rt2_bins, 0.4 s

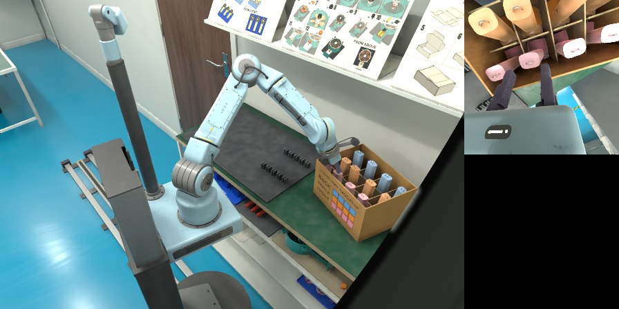R 559 -156 197, 35 -20 -92, -16 -98 15, 44. Base. Camera -178 -881 1085, 32 71 -63, 89 -46 -7

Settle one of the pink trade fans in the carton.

0 137 126 107 129 128 131 106 128 128 128
